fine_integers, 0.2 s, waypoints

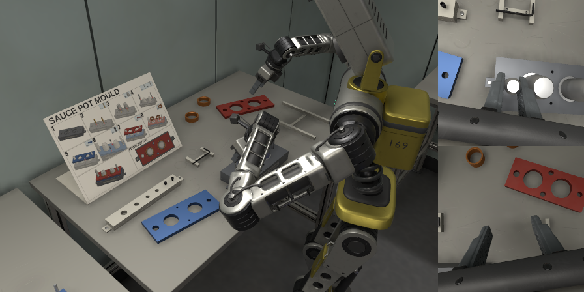R 418 -302 185, 46 -10 -88, -22 -98 0, 60. L 378 44 113, 44 -24 -86, -47 -88 0, 20. Base. Camera 76 1055 944, 28 -75 -60, -94 -35 1
41849,-30250,18478,29807,-3246,7459,5977,37778,4420,11349,28295,-7103,7627,1966,0,0,0

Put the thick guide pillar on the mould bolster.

41907,-30202,18490,29898,-3143,7449,5977,37863,4450,10946,28324,-7015,7787,33,1,0,6
